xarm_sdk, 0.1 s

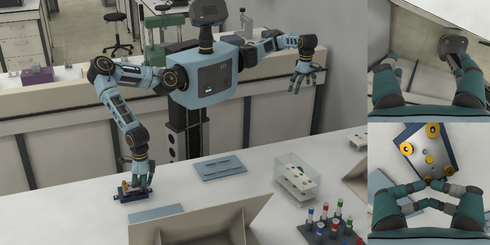R 270 -487 48, 3 2 -100, -64 77 0, 5, tips 19 -11 109, 19 10 109, -19 5 107, -19 -5 107. L 279 403 211, 0 0 -100, 0 -100 0, 112, tips 19 66 131, 19 -66 131, -19 -66 131, -19 66 131. Base. Camera 1361 -1053 988, -72 50 -48, 59 81 -4
right.set_servo_cartesian([270.3, -486.6, 48.4, -180.0, 1.9, -139.9])
right.set_gripper_position(36)
right.move_thumb(18.6, -11.2, 108.8)
right.move_index(18.6, 9.8, 109.0)
right.move_middle(-18.6, 5.1, 107.0)
right.move_ring(-18.6, -4.9, 106.7)
left.set_servo_cartesian([278.5, 402.6, 210.9, -180.0, 0.1, 0.0])
left.set_gripper_position(850)
left.move_thumb(18.6, 66.1, 131.0)
left.move_index(18.6, -66.1, 131.0)
left.move_middle(-18.6, -66.1, 131.0)
left.move_ring(-18.6, 66.1, 131.0)
base.move(0.0, 0.0, 0.0)

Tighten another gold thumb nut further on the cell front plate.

right.set_servo_cartesian([271.2, -487.5, 48.1, -179.8, 2.0, -144.9])
right.set_gripper_position(0)
right.move_thumb(18.6, -0.3, 100.6)
right.move_index(18.6, -6.4, 95.8)
right.move_middle(-18.6, -6.8, 97.0)
right.move_ring(-18.6, 6.9, 96.8)
left.set_servo_cartesian([278.4, 402.2, 211.1, -179.9, 0.1, 0.0])
base.move(-0.1, -0.1, 0.0)
